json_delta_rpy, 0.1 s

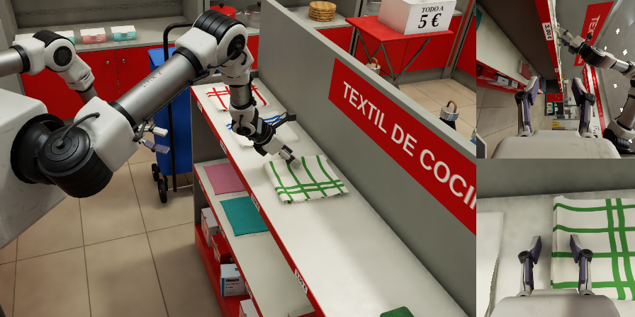R 670 -468 927, 49 -51 -71, -72 -69 0, 53. L 584 -75 910, 9 -99 -5, -13 -6 99, 60. Camera -372 -755 1686, 74 33 -59, 43 -90 3

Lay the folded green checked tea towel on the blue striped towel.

{"right": {"position": {"x": 0.1, "y": -0.1, "z": -1.5}, "rotation": {"roll": 0.1, "pitch": 0.1, "yaw": 0.5}}}
